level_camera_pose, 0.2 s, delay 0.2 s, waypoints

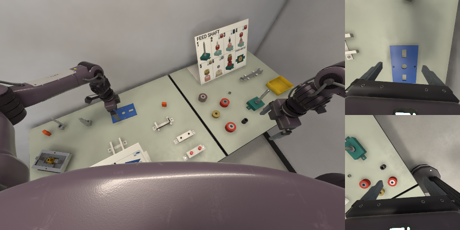R 417 532 243, 0 100 0, 1 0 -100, 110. L -324 667 399, 0 100 -2, -30 2 95, 110. Base. Camera 724, 0 88 48, 100 0 0
R604633311500600500501500400110 L419667350500600498470502595110 B500500500

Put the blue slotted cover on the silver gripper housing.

R604633311499600500502500400110 L423669353500600500461500592110
